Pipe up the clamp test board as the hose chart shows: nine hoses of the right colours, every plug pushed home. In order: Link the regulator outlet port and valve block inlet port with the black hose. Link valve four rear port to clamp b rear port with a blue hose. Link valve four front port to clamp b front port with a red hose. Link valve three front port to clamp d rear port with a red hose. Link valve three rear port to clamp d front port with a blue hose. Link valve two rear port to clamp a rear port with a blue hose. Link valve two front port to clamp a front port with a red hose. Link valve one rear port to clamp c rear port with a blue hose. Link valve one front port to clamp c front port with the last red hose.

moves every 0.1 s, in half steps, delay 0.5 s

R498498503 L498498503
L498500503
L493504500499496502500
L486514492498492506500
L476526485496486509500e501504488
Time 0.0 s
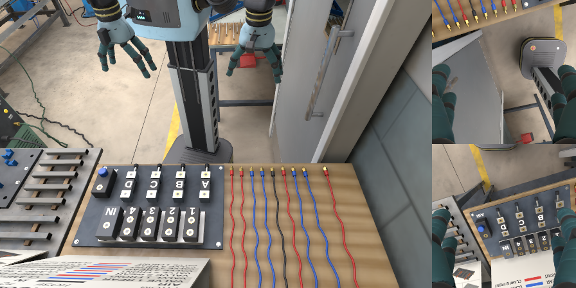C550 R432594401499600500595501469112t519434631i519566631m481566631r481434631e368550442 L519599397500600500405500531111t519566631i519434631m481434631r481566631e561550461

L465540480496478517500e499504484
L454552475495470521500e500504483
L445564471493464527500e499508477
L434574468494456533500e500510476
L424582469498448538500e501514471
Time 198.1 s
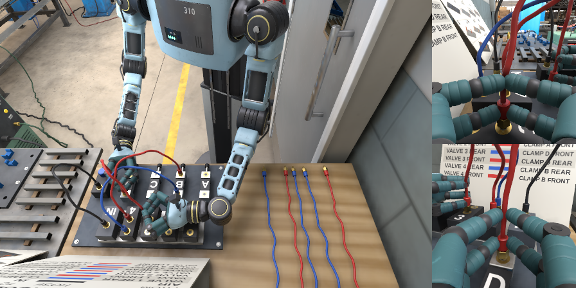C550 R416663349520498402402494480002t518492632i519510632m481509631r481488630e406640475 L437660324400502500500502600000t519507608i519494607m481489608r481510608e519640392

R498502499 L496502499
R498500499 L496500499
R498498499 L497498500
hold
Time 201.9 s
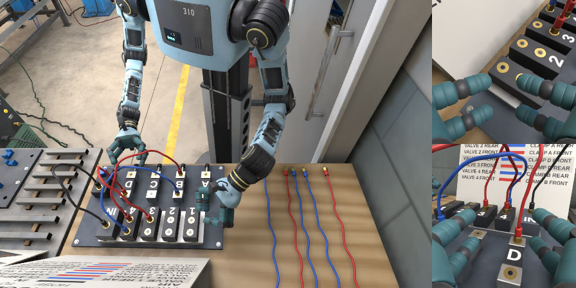C550 R419657367522500402403496478060t518462631i519538631m481538631r481462631e404636493 L482663320435562456443499582021t519519609i519481609m481481609r481520609e543640415

R582512536502490497500 L590508549535446481500
R597512532502488497500 L588506562539448483500
R608512527502486497500 L585506574540450484500
R624514522502484497500 L576506590544456487500
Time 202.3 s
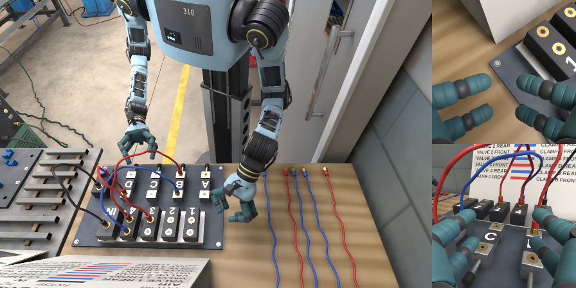C550 R427659375525500403403498475060t518462631i519538631m481538631r481462631e408635500 L499665322462578451420499560021t519519609i519481609m481481609r481520609e541640420

R636514515502482497500 L569510603544460490500
R645510507504480498500 L556516611545468492500
R646506501503478500500e540518467 L542524613545476495500
R637502496503478502500 L527532600541484497500
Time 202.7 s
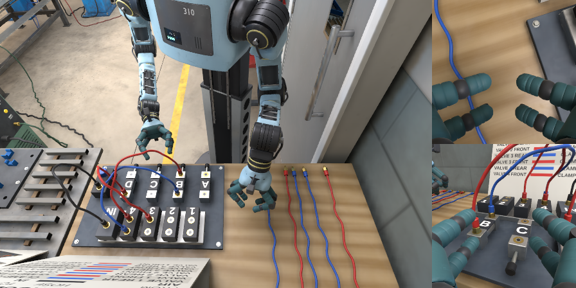C550 R442661381531500405405500469060t518462631i519538631m481538631r481462631e413634504 L515666331485590459405499532021t519519609i519481609m481481609r481520609e538640424

R623500496502478504500 L514540584534490497500
R599496494502480504500 L506548558526496498500e503490527
R576496497501482506500 L501548537
R546496498 L499534519510500500500
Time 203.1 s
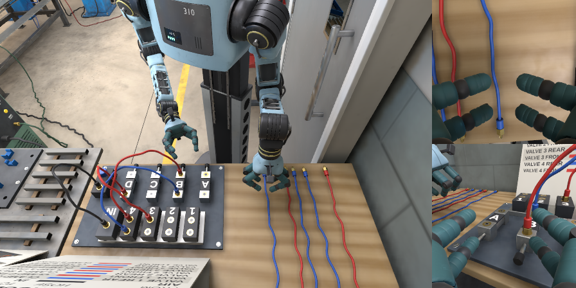C550 R465663383540501408408502460060t518462631i519538631m481538631r481462631e420636502 L527668348497598479400499509021t519519609i519481609m481481609r481520609e536639430

L499518509
hold
hold
hold
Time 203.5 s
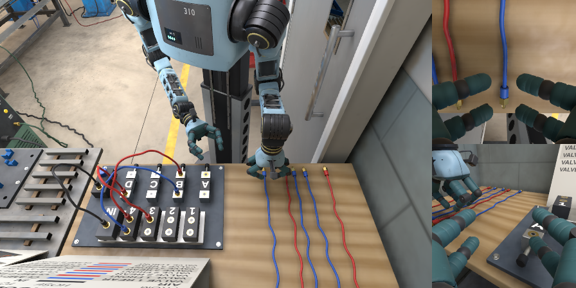C550 R486663382550502413413501450060t518462631i519538631m481538631r481462631e426639496 L530674362500600497400500503021t519519609i519481609m481481609r481520609e536637437

hold
hold
L497500500
R498500499
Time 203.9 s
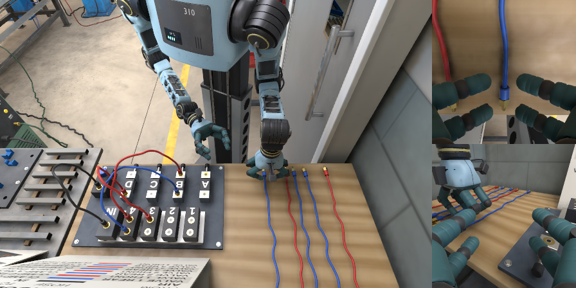C550 R490662382553503415415500447060t518462631i519538631m481538631r481462631e426640493 L530678363500600500400500503021t519519609i519481609m481481609r481520609e536636438

hold
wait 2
L499510502
L499522504500502500500
R499500502 L499532504
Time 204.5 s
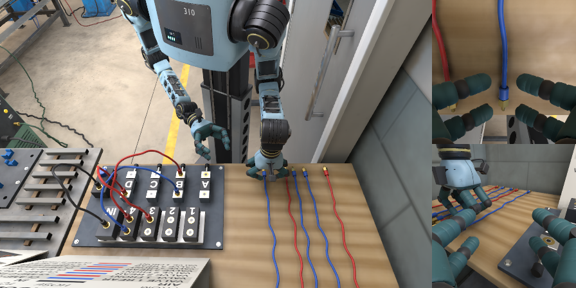C550 R490663382553503415415500447060t518462631i519538631m481538631r481462631e425640493 L530678363500600500400500503021t519519609i519481609m481481609r481520609e536636438

L499534504
L499534504498502499500
L500532503
L499528502
L499522502
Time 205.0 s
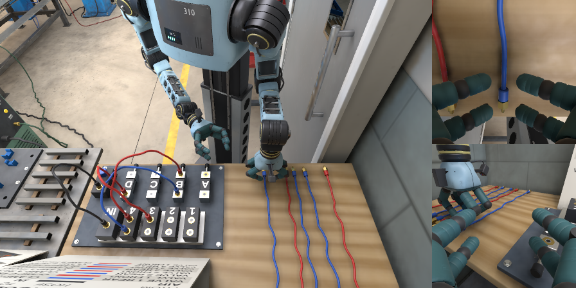C550 R490663381553503415415500447060t518462631i519538631m481538631r481462631e425640492 L529679363500600500400500503021t519519609i519481609m481481609r481520609e536636438

L499514502
hold
Lt500501501r500500501
hold
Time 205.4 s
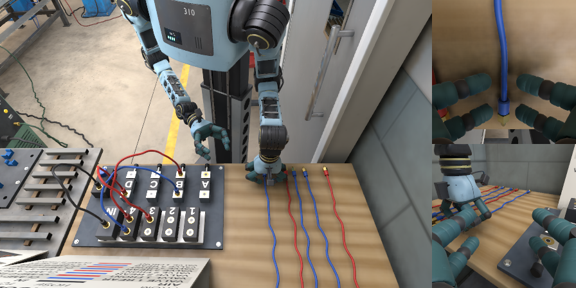C550 R490663382553503415415500447060t518462631i519538631m481538631r481462631e425640493 L530685364500600500400500505021t519519609i519481609m481481609r481520609e536636440

hold
Lt500496501i500504501m500504501r500496501
hold
Lt500496501i500504501m500504501r500496501
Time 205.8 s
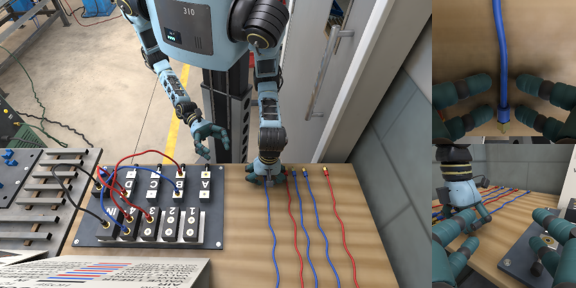C550 R490663382553503415415500447060t518462631i519538631m481538631r481462631e425640493 L530687364500600500400500505021t519518608i519481608m481481608r481519608e536635440

L502510501502500501500t500496501i500504501m500504501r500496501
Lt500496501i500504501m500504501r500496501
Lt500496501i500504501m500504501r500496501
Lt500496501i500504501m500498501r500502501
Lt500496501i500504501
Lt500496501i500504501
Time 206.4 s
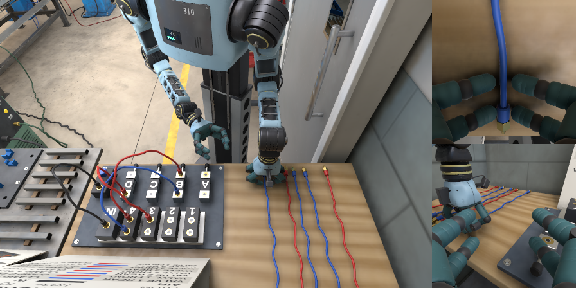C550 R490663382553503415415500447060t518462631i519538631m481538631r481462631e425640493 L529687364500600499400500505012t519514608i519485608m481485608r481515608e536635440

Lt500501501i500500501m500499501r500501501
Lt500498498i500504497m500505498r500495498
Lt500495496i500509494m500510495r500490495
Lt500492494i500512491m500512492r500488492
L500508500t500493495i500511492
